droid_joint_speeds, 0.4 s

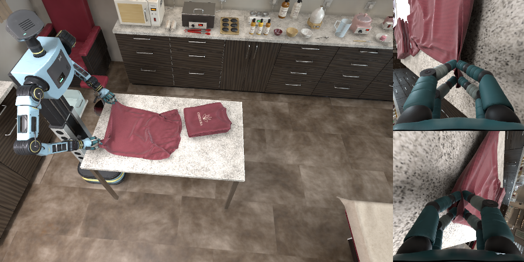R joints 9 66 -91 103 -89 -23 129, 237 -194 79, 49 55 -68, 48 47 74, 0, tips 18 -1 130, 19 12 133, -19 8 132, -19 -7 134. L joints -53 21 -10 109 -165 9 -170, 237 197 81, 65 -26 -72, -76 -9 -65, 0, tips 18 2 130, 19 -9 132, -19 -9 133, -19 6 132. Torso joints 933. Base. Camera 999 -1017 1540, -4 56 -83, 100 8 1

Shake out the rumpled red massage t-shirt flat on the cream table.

[-0.12, -0.18, -0.11, -0.29, -0.27, -0.16, 0.21, 1.00, 0.000, 0.000, 0.000, 0.000, 0.000, 0.000, 0.000, 0.000, 0.000, 0.000, 0.000, 0.000, -0.01, 0.02, -0.10, -0.33, 0.03, -0.31, -0.04, 1.00, 0.000, 0.000, 0.000, 0.000, 0.000, 0.000, 0.000, 0.000, 0.000, 0.000, 0.000, 0.000, 0.000, 0.000, 0.000, 0.000]
